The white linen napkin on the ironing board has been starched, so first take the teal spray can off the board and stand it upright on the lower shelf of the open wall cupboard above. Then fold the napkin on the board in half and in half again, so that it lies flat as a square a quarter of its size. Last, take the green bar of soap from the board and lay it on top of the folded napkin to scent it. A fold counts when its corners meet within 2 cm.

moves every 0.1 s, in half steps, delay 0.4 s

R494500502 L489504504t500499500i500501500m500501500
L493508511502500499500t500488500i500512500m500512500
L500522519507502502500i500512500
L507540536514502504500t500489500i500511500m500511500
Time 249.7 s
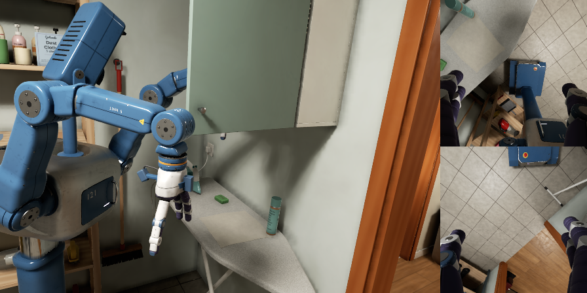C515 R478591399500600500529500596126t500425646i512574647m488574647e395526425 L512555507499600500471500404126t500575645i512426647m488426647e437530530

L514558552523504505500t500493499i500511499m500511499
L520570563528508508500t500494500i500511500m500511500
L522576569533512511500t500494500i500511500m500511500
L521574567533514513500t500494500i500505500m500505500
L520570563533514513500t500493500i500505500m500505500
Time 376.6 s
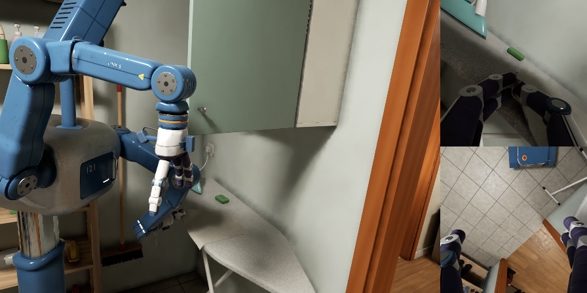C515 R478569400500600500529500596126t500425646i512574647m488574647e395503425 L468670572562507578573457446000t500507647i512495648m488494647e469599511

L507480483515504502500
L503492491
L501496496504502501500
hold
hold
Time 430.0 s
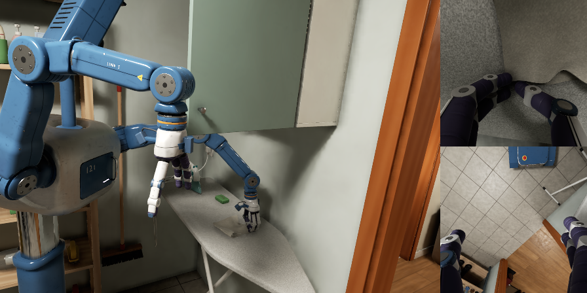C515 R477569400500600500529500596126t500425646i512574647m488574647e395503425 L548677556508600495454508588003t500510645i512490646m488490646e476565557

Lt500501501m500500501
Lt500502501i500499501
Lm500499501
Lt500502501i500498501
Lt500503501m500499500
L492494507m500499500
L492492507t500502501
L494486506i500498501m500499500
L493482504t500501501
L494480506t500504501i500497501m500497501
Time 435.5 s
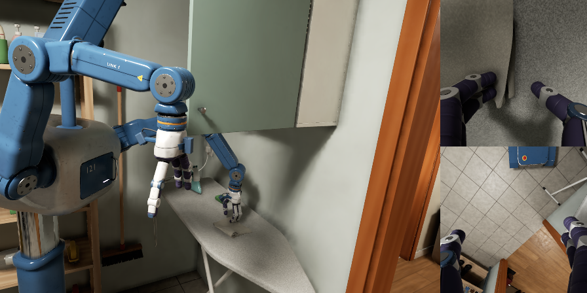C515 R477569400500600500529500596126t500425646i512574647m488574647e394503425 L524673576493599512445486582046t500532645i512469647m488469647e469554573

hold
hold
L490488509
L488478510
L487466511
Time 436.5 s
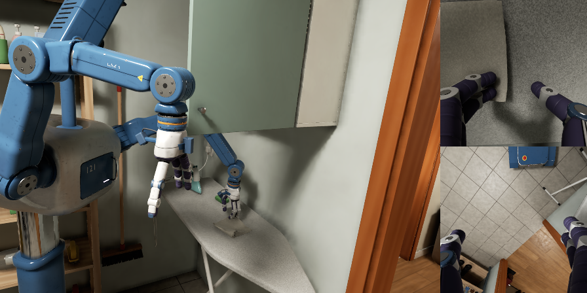C515 R477569400499600500529500596126t500425646i512574647m488574647e394503425 L523667577493599512445486582046t500532645i512469647m488469647e466550576

L558486484487510493500
L552490484489510493500
L531492490492506494500
L512492498496504495500
hold
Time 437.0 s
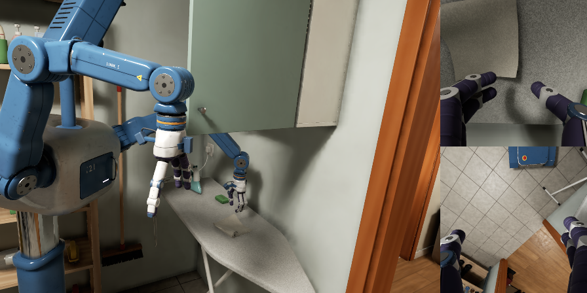C515 R477569400500600500529500596126t500425646i512574647m488574647e394503425 L534659574497600504450495587046t500532645i512469647m488469647e467550573

L492496507
hold
hold
L492496502501492502500
L493496498500486500500
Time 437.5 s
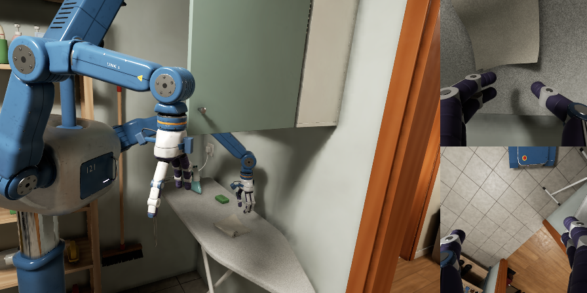C515 R477569400500600500529500596126t500425646i512574647m488574647e394503425 L540659572500600500454500589046t500532645i512469647m488469647e469552570

L493496492502480499500
L494496487502472499500
L495498483500466500500
L496500480500464500500
L495500478502462499500
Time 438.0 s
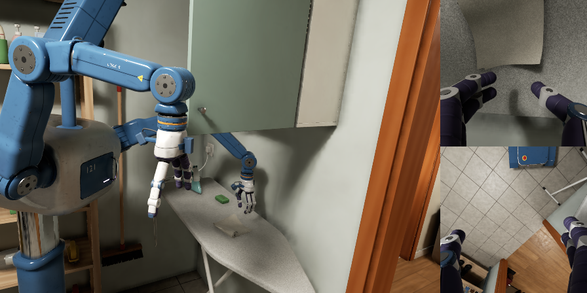C515 R477569400500600500529500596126t500425646i512574647m488574647e394503425 L540659570500600500447500585046t500532645i512469647m488469647e469552569

L495498478502462499500
L496496480500462500500
L498496480500462500500
L496498480500464500500
L495500478500464500500
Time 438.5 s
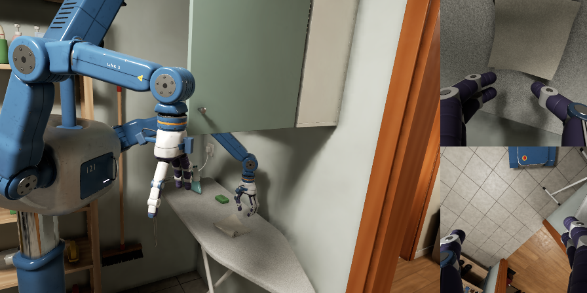C515 R477569400500600500529500596126t500425646i512574647m488574647e394503425 L541660564501600500423500563046t500532645i512469647m488469647e471551564

L496500480500464500500
L498500480500462500500
L498502480500462500500
L498502480502462499500
L498504480502464499500
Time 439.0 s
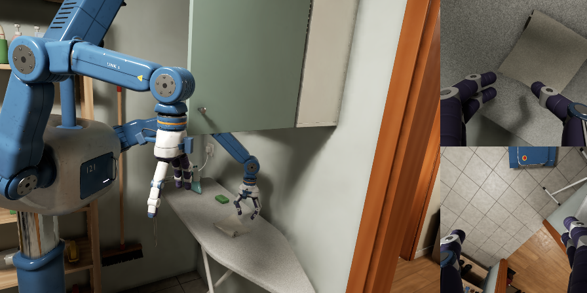C515 R477569400500600500529500596126t500425646i512574647m488574647e394503425 L542660557500600500406500534046t500532645i512469647m488469647e472552559

L497506478500464500500
L497508478500464500500
L498508480500464500500
L498508480499462498500
L497508478501462497500
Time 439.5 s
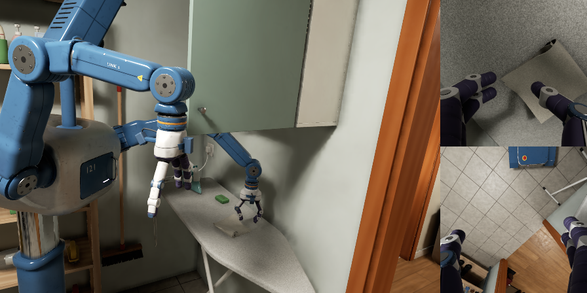C515 R477569400500600500529500596126t500425646i512574647m488574647e394503425 L544662550500600500400500501046t500532645i512469647m488469647e474553554

L497508478502464499500
L497508478500464500500
L496510480500464500500
L496510480500464500500
L494510481500466500500
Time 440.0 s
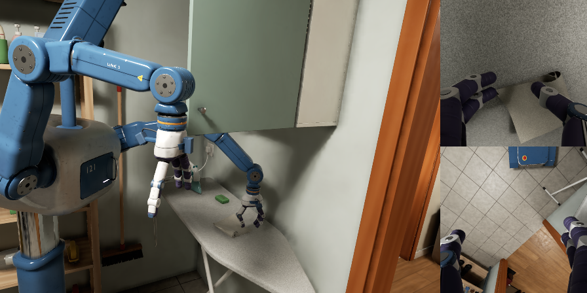C515 R477569400500600500529500596126t500425646i512574647m488574647e394503425 L545665543500600501405500468046t500532645i512469647m488469647e475556548

L491508484500470500500
L490506488500478500500
L488504495501486502500
L487502500501492502500
L486502502
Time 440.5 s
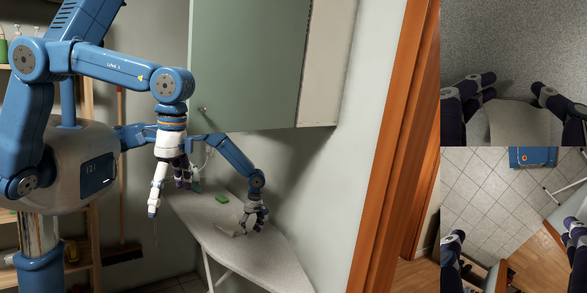C515 R477569400500600500529500596126t500425646i512574647m488574647e394503425 L546668536500600500420500441046t500532645i512469647m488469647e476559543

hold
L487502504501498502500
hold
hold
hold
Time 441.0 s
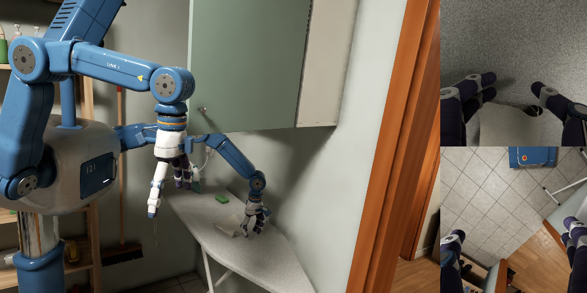C515 R477569400500600500529500596126t500425646i512574647m488574647e394503425 L546669535500600500424500435046t500532645i512469647m488469647e477560542

hold
hold
L480502504
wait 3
L492504515
L499510523501500504500
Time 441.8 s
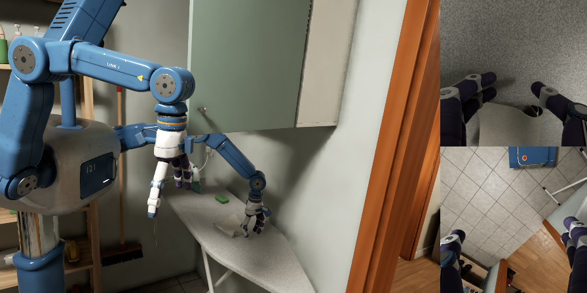C515 R477569400500600500529500596126t500425646i512574647m488574647e394503425 L546669535500600500424500435046t500532645i512469647m488469647e477560542

L503516529502500506500
L499518530500500508500
L488516523
L473514515
L463514508
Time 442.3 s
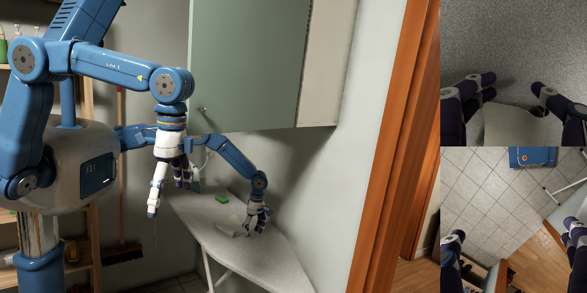C515 R477569400500600500529500596126t500425646i512574647m488574647e394503425 L550670538499600500424500435046t500532645i512469647m488469647e478566543

hold
hold
hold
hold
hold
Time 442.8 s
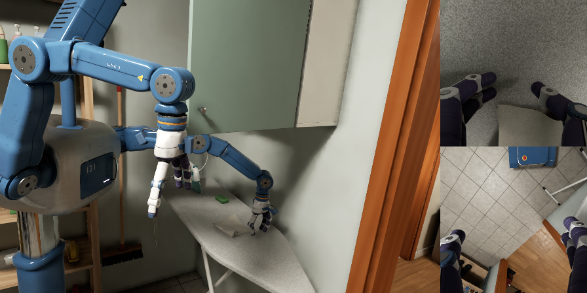C515 R477569400500600500529500596126t500425646i512574647m488574647e394503425 L554670541500600500424500435046t500532645i512469647m488469647e478572544

L454516502
hold
L454516502
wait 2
L453518504501500510500
L447514506499500511500
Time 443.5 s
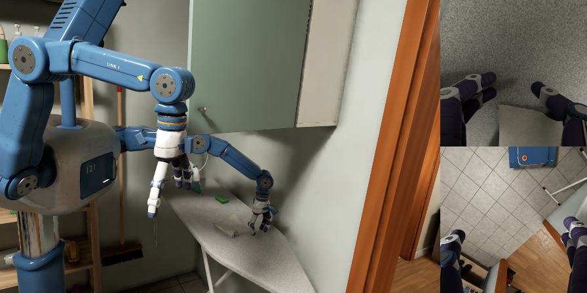C515 R477569400500600500529500596126t500425646i512574647m488574647e394503425 L554670541500600500424500435046t500532645i512469647m488469647e478572543

L438506509497498509500
L430496511497498509500
L423488516495498510500
L422484518493498511500
L419486517493498511500
L419486517493498511500
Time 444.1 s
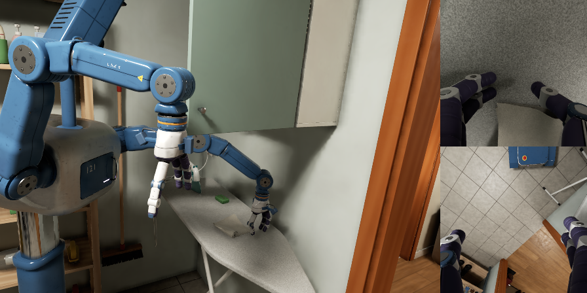C515 R478569400499600500529500596126t500425646i512574647m488574647e394503425 L552669541499600498424498435046t500532645i512469647m488469647e477566546

L426486517493498511500
L439488513494498508500
L449496504498498507500
L460506498499498504500
L468514493
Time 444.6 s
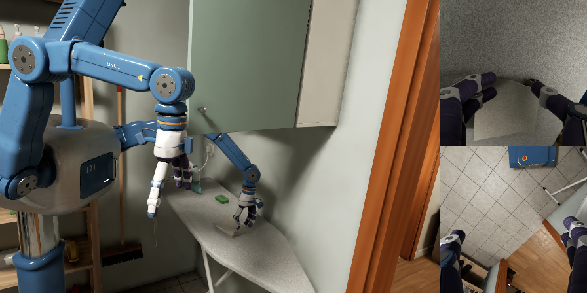C515 R477569400499600500529500596126t500425646i512574647m488574647e394503425 L534665544492599491425488435046t500532645i512469647m488469647e473551556

L479518492
L484518495
L489518497
L489518499
L489516499
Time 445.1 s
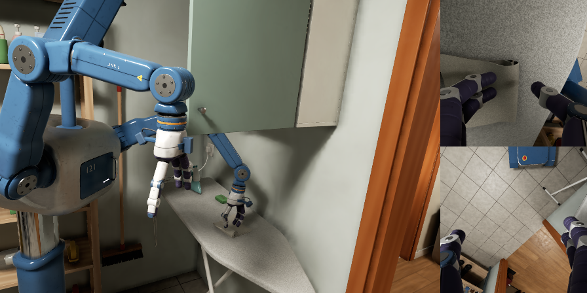C515 R477569400500600500529500596126t500425646i512574647m488574647e394503425 L523667543488599488426483434046t500532645i512469647m488469647e471548558

L487512500
L485508498
L484502497
L489498497
L492496502
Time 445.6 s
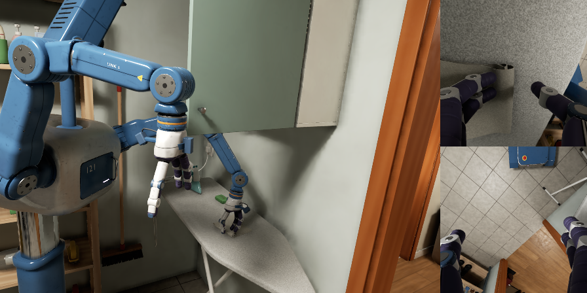C515 R477569400500600500529500596126t500425646i512574647m488574647e394503425 L522672541488599489426483434046t500532645i512469647m488469647e473551556

hold
hold
hold
hold
hold
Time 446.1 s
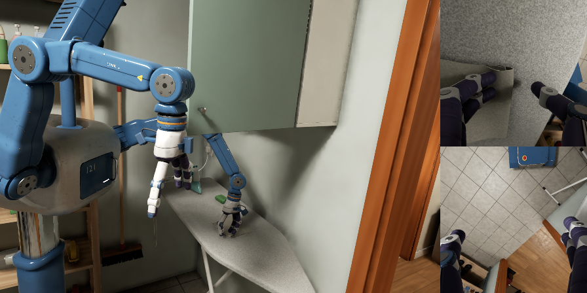C515 R477569400500600500529500596126t500425646i512574647m488574647e394503425 L520673540488599488426483434046t500532645i512469647m488469647e473550556

hold
hold
L493498504
L490498503
L490498501
L490498501
L490498501
L492498500
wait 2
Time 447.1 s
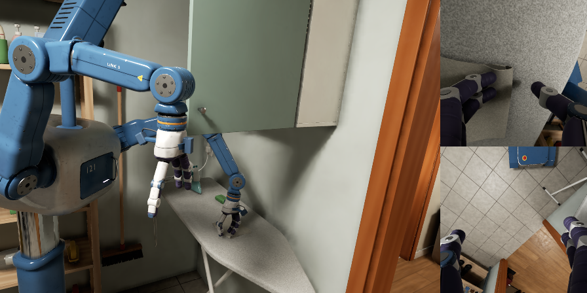C515 R477569400500600500529500596126t500425646i512574647m488574647e394503425 L519673539487599488427483434046t500532645i512469647m488469647e472550555

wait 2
L494488506
L495478506
L498464507
L502456508
L521458514503500497500
